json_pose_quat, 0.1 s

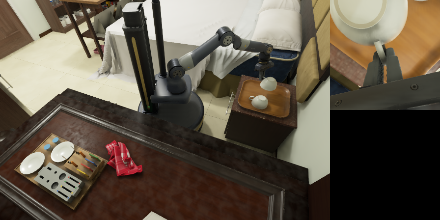R 698 109 109, 14 -21 -97, -83 -56 0, 8. Base. Camera 153 -998 996, -13 64 -75, 99 11 -8
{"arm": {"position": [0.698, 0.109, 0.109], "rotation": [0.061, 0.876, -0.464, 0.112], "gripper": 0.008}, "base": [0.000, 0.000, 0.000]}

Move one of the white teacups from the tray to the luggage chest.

{"arm": {"position": [0.697, 0.109, 0.118], "rotation": [0.063, 0.876, -0.464, 0.116], "gripper": 0.000}}
